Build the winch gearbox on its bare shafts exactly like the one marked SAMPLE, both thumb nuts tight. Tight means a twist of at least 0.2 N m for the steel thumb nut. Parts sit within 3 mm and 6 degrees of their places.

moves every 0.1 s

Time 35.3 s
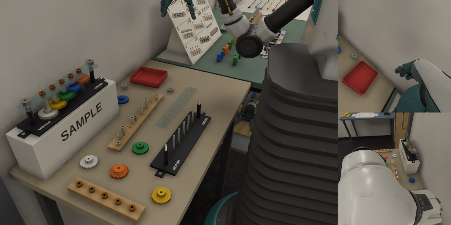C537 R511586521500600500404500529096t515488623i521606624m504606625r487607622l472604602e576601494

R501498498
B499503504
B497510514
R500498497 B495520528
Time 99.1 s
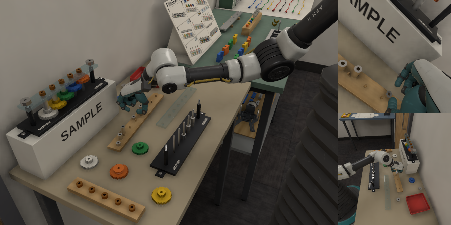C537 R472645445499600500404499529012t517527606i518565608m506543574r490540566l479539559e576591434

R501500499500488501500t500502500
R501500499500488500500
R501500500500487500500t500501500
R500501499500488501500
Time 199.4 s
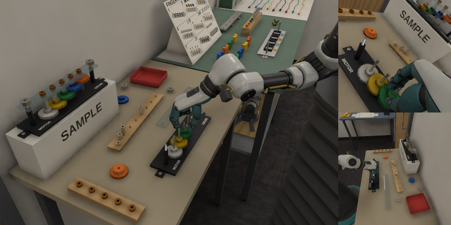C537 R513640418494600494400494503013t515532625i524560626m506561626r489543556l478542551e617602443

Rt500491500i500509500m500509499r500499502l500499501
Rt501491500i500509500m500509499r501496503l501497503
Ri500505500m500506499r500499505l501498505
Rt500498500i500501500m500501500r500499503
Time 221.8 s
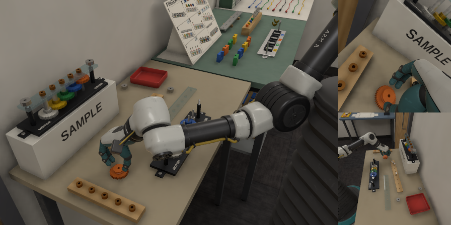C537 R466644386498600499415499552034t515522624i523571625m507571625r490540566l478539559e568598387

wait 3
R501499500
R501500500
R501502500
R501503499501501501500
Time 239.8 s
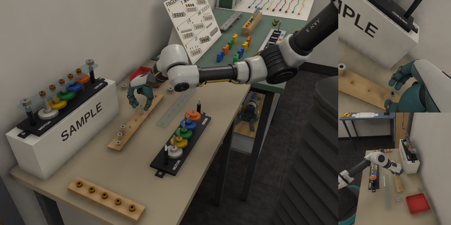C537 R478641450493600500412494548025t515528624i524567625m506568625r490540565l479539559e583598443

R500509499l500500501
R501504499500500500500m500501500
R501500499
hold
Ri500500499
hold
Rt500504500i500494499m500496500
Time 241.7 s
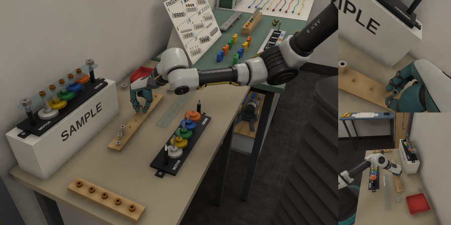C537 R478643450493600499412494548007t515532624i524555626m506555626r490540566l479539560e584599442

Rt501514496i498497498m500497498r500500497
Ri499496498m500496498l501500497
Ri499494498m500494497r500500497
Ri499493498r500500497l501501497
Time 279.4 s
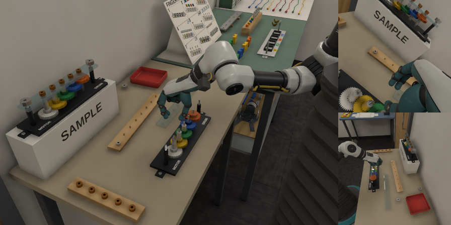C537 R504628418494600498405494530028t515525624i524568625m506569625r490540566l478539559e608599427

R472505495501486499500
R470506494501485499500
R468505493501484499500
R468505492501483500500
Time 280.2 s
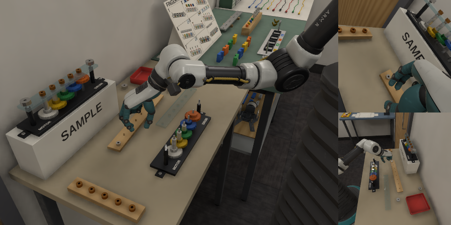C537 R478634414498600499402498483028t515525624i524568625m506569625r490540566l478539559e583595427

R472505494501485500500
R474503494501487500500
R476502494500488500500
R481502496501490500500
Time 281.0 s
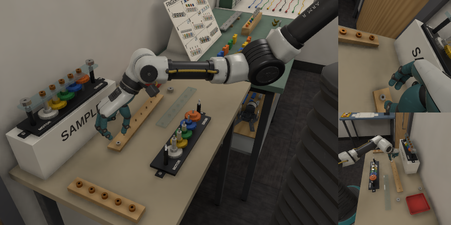C537 R462638411499600500410499457028t515525624i524568625m506569625r490540566l478539559e564586421

hold
hold
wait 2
R502498500
hold
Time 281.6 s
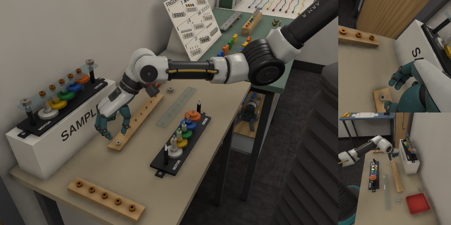C537 R463638411499600500410499457028t515525624i524568625m506569625r490540566l478539559e564586421

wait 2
Rt500499500i500502500m500499500
Rt500491501i499511502m499492496
Rt500478502i497524502m499481479
Rt500469500i495529500m499476460
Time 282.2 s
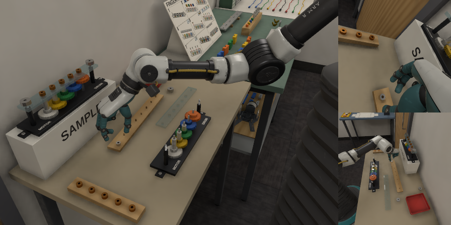C537 R463638411499600500410499457043t515512626i522585628m506554612r490540566l478539559e564586421

Rt501471497i495526496m500484458
Ri495515496m500495473
Ri496507498m501500488
Rt500497499m501500495
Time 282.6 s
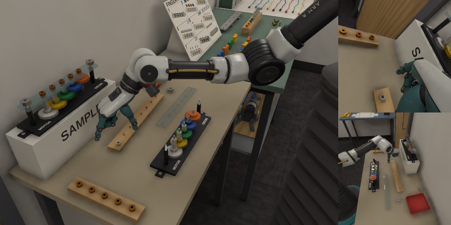C537 R463638411499600500410499457071t516489623i516606624m506544577r490540566l478539559e564586421

hold
hold
R501500500t500515501i500484501
R501502499t500518498i500483499
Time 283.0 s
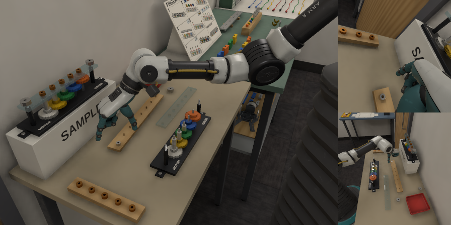C537 R463638412499600500410499457060t515495624i516596625m507544574r490540566l478539559e564586421

R501505499t500516496i500485496
R501508499t500512489i500487484
R500510499t500511485i500489484
R500511499t501513487i501490488
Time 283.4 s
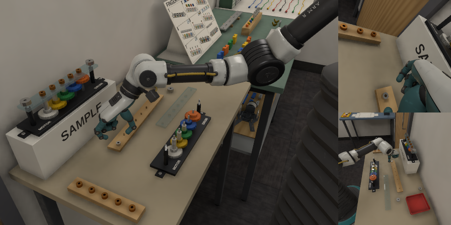C537 R462642411499600500410499457032t516513611i516578609m507544574r490540566l478539559e563586420

R500511499t501513492i501490496
R500510499t501510497i501489499
R501507499t500505500i500499500
R501503499t500501499i500499499m500500499r500500499l500500499
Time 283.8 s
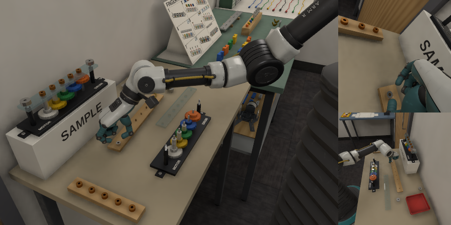C537 R462647411499600500410499457017t517525606i517570608m507544574r490540566l478539559e562586419

Rt501504500i501497500m500499500r500500501l501500500
R501499499t500496500i501496500r501500500
Rt500500499i501493499m500500498r500500498l500501499
Rt500502500i499500500m499500500r500501500l500500501
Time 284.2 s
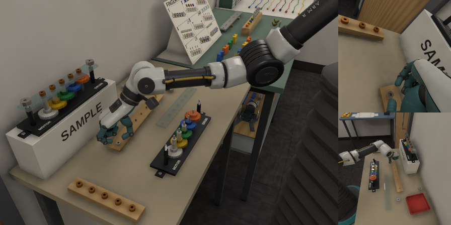C537 R462647411499600500410499457015t517524606i518565607m507543573r490540565l479539559e562586419

Rt500503499i500499499m500500499l500500499
Rt501504501i500500501m500500501r500500502l500500501
R502499500t501500500i500498500r500499500
R502500501t501502501i500500501r500499500
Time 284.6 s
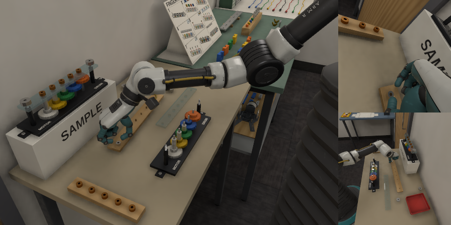C537 R462647411499600500410499457011t518527606i518565607m506543574r490540566l479539559e562586419

R503502501t500501500i500498500
R503503501i500501500
R502503500
R501503499i500501500
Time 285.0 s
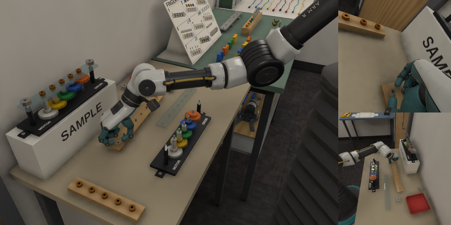C537 R462649412499600500409499457010t518529606i518565607m506544574r490540566l479539560e562586419

R501503498
R502503499
R501502500
R501501500
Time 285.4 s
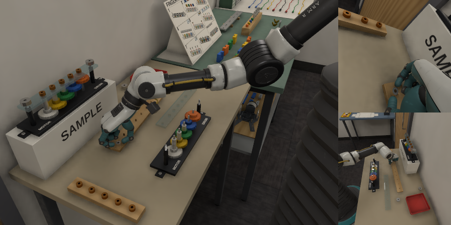C537 R462651412499600500410499457010t518529606i518565607m506544574r490540566l479539560e562586418

R501500499
R501500499
R501501499
R501498499
hold
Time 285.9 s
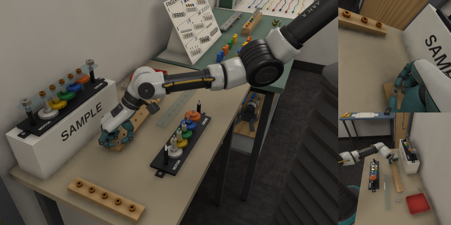C537 R462651412499600500410499457010t518529606i518565607m506544574r490540566l479539560e561585418

R501498500
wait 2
Ri499500501
R502498499
hold
R502498499
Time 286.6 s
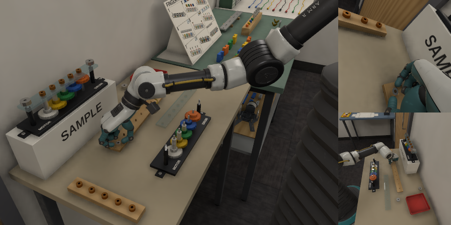C537 R463651412499600500410499457010t518529606i517565608m506544574r490540566l479539560e562586418

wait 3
Rt500505500i501495500
hold
Ri501495500
Ri500495500
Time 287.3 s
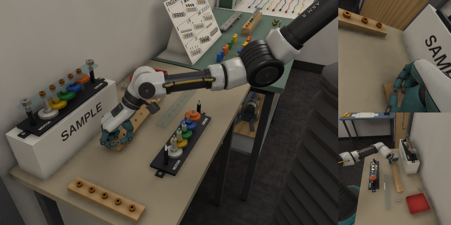C537 R463651412499600500410499457004t518533606i518561608m506544574r490540566l479539560e562586418

Rt500501500i500495500
Rt500498500i500499500
Rt500500499i500498499m500500499r500501499l500500499
Rt501502498i501498498m500500497r500500497l501500497
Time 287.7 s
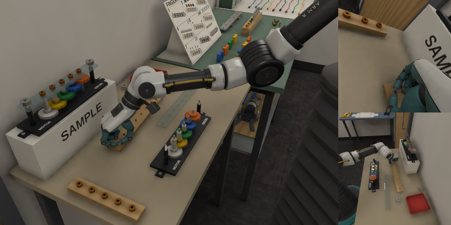C537 R463651411499600500410499457004t517532606i518558608m506544574r490540566l478539560e562586418

hold
Rt501504499i501496499m500500497r500500497
Rm500500497r500500497l500500498
Rt499503499i500496498m500500497l500500498
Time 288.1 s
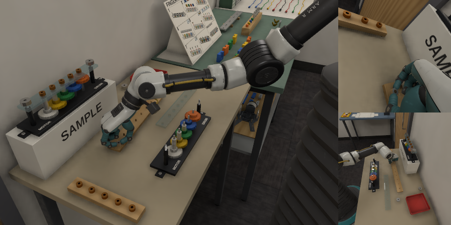C537 R463651412499600500410499457002t518534606i519558608m506544570r490540562l479539556e562586418

Ri500496498m500500497r500500497l500500498
Rm500500497l500501498
R501499499
R501501499m500501498r500501498l500501498
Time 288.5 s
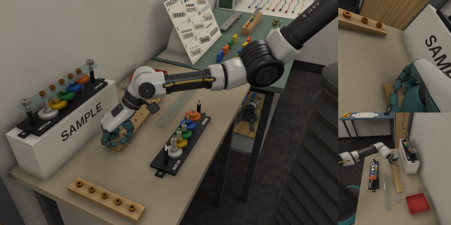C537 R463651411499600500410499457002t517534606i518558608m507544566r490540559l479540554e562586418

R502502499
R502503499
Rm500500499r500501499l500501499
hold
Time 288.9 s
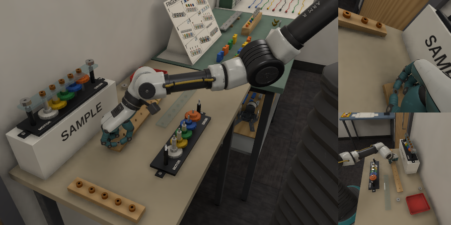C537 R462651411498600499410498457002t517534606i518557607m507544565r490541557l478541552e561585418

hold
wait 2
R502501499
R502499499
R502494499
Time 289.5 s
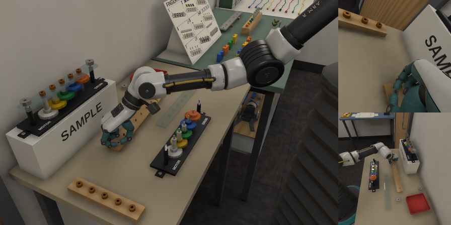C537 R463651411499600499410499457002t517534606i518558608m507544564r490542557l478542552e562586418

R502489499
R501484500
R502481500
R502477499500501500500
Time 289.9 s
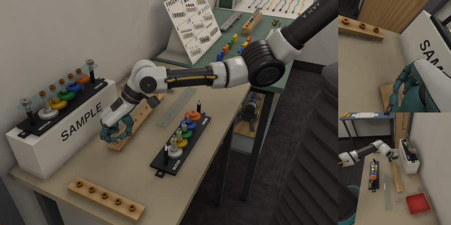C537 R463645412499600500409499458002t517534606i518558608m507544564r490542557l478542552e563586419

R502475499500502500500
R503473499500504500500
R506472499500505500500
R514475502500506500500
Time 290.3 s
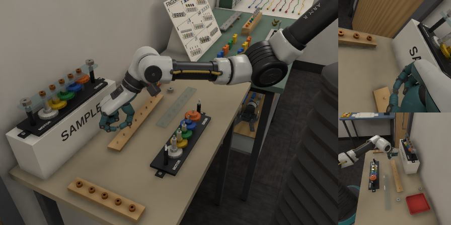C537 R464635411499600500407499463002t517534606i518558608m507544564r490542557l478542552e566588421

R522480505500507500500
R528489508500507500500
R531495509500507500500
R533499510500508499500
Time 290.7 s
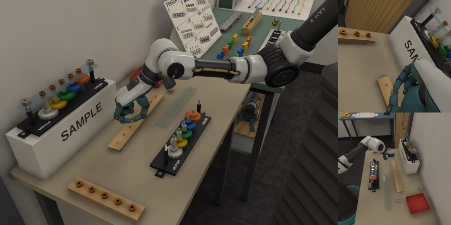C537 R476631415499600500404499473002t517534606i518558608m507544564r490542557l478542552e577592428

R533498509500508499500
R533498509500507499500
R532498510500507500500
R532499510500508500500
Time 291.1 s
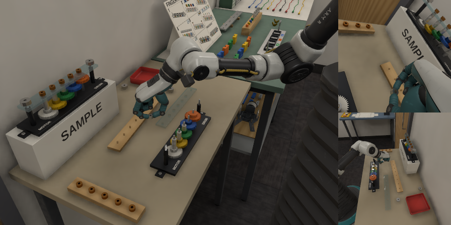C537 R489631419499600500401499484002t517534606i518558608m507544564r490542557l478542552e590594436

R532499509500508500500
R531499509500507499500
R530499508500507499500
R529499507501506499500
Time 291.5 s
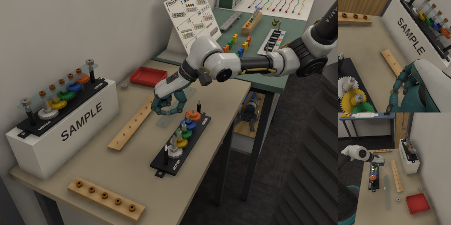C537 R502631423499600500400499495002t517534606i518558608m507544564r490542557l478542552e603593444

R528500507500506500500
R525500507500505500500
R523499506500505500500
R520499505
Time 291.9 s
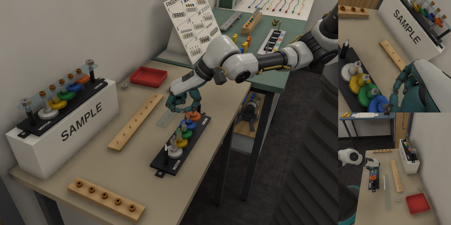C537 R513631426499600500400499502002t517534606i518558608m507544564r490542557l478542552e613589450

R517500505
R512504503
R506506501500500499500
R502506500
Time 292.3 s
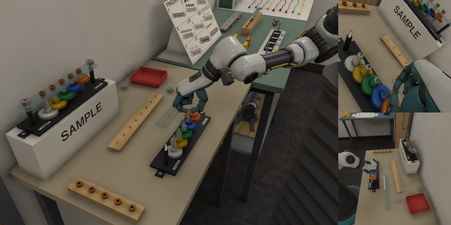C537 R517633428499600500400499502002t517534606i518558608m507544564r490542557l478542552e617586454

R500504499
hold
hold
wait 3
R498499498
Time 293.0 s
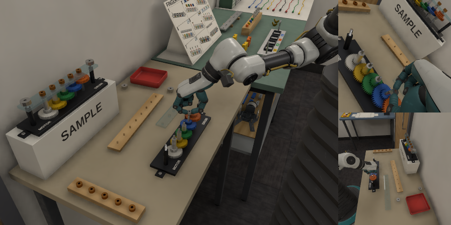C537 R517634428500600500400500502002t517534606i518558608m507544564r490542557l478542552e618587453

hold
hold
hold
R499500498
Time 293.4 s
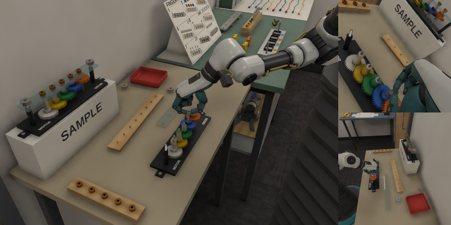C537 R517634428500600500400500502002t517534606i518558608m507544564r490542557l478542552e617587453

R499501498
R499501497
hold
hold
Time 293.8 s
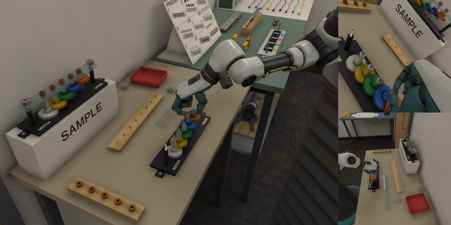C537 R516634427500600500400500502002t517534606i518558608m507544564r490542557l478542552e617588451

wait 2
R500500499t501502499i501495497r499501500
R501501499
R501502499
R500502499
